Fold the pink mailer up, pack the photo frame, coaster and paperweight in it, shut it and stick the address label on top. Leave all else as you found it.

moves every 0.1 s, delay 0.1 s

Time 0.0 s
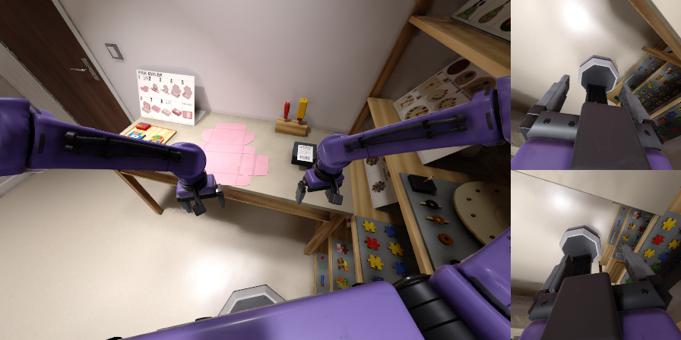C550 R548623322501600497598500518094e585511274 L465623318499600501599501512094e431511262

hold
B501500504
B502500513
B504500527
R498500501 B507500541
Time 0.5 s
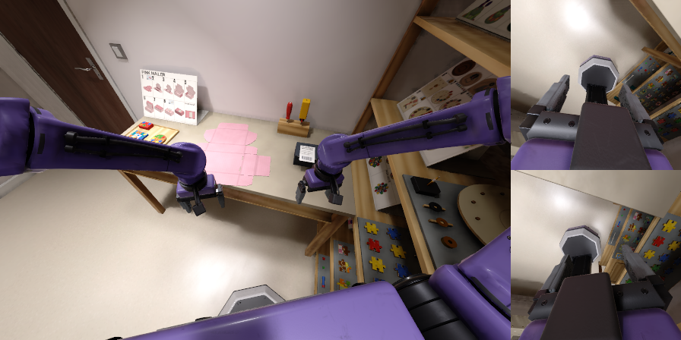C550 R547623322500600497598500518094e585511274 L465623318498600501599502512094e431511262

L498500500 B509500552
B510501562
L498500500 B511501570
B513501575
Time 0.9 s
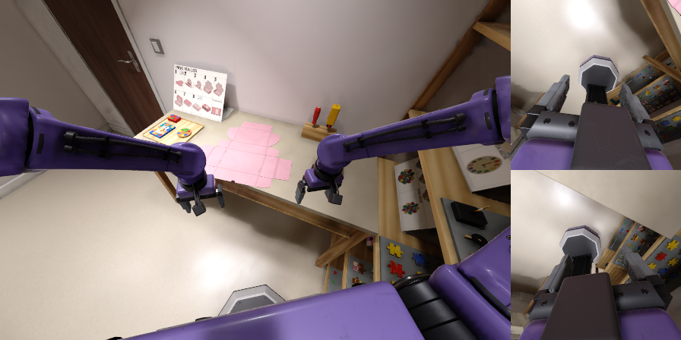C550 R547623322500600497598500518094e585511274 L465623317498600500599501512094e431511262

L499500499 B513501577
R499500500 B513501578
B512501575
B512501570
